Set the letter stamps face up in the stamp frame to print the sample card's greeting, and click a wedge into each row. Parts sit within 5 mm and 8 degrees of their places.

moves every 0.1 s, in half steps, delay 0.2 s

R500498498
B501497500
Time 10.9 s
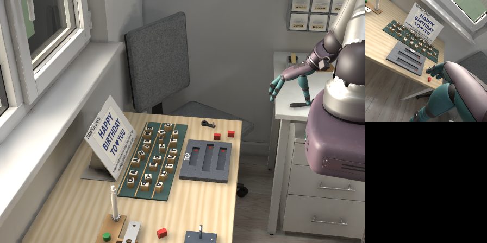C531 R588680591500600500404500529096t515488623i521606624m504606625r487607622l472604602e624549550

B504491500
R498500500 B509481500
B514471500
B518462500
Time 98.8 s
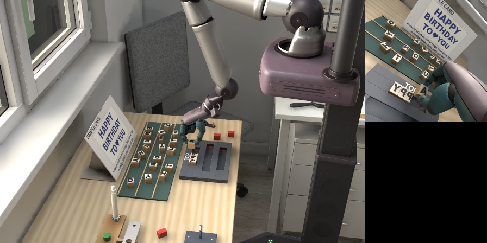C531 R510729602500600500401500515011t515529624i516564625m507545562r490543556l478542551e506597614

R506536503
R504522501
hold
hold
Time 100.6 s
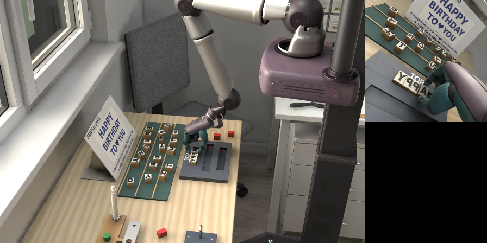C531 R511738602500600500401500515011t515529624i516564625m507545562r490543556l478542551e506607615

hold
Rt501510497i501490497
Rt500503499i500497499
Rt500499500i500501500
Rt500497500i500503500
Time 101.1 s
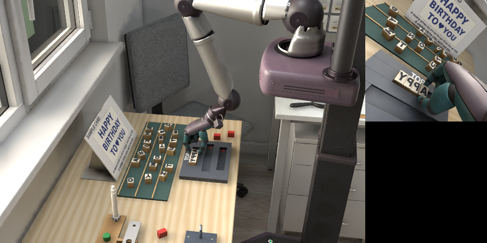C531 R511738602500600500401500515012t515528624i515564625m507545562r490543556l478542551e506607614

Rt500496500i500503500
Rt500497500
Ri500502500m500499503r500499502l500499501
Ri500502500m500499506r500496504l501498505
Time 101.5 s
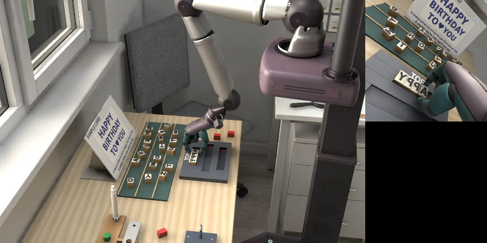C531 R511738602500600500401500515017t515524624i515568625m507545562r490543556l478542551e506607614

Rr500499505l500499504
Rm499500506r500499503l501498504
Ri500501500m499500506r500500506l500499504
Rl501499504
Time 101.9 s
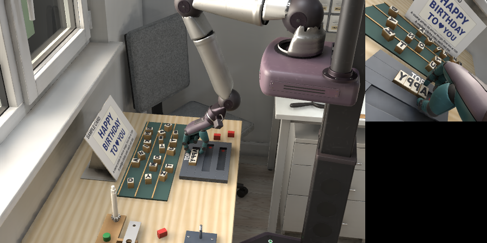C531 R511738602500600500401500515018t515524624i515570625m507544568r490541560l478540555e506607614

Rm500500503r500499505l500501503
Rm500500502l500500502
Rl500500501
hold
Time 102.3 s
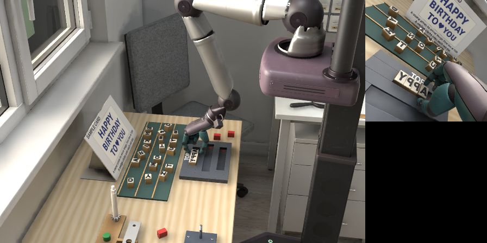C531 R511738602500600500401500515019t515524624i515571625m506543574r490540566l478539559e506607614

R502490500
R502482498
R500466500
R498456502
R482452513
R465458524
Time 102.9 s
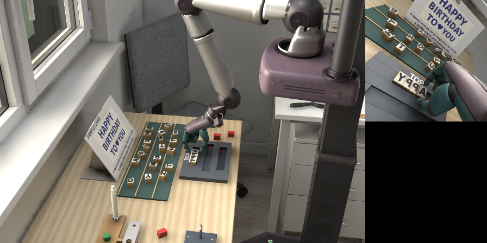C531 R511735602500600500401500515019t515524624i515571625m506543574r490540566l478539559e506603614

R442470543
R423482556
R410492564500502500500
R404496565
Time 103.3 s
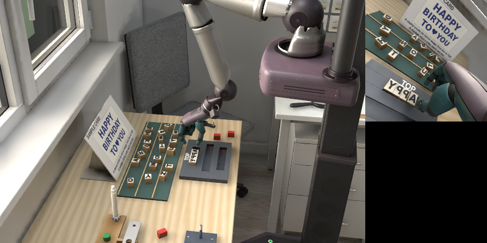C531 R505729606500600500401500515019t515524624i515571625m506543574r490540566l478539559e507594615

R401498566
R401498568502502500500
R403498568
R408498565
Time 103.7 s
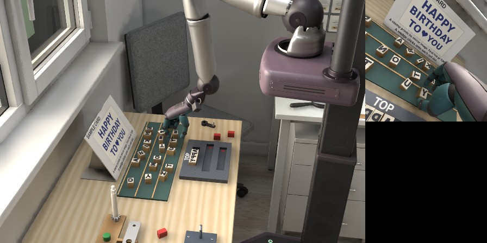C531 R489729616500600500401500516019t515524624i515571625m506543574r490540566l478539559e509590618

R413498560500502500500
R422500553
R438508542
R454518531
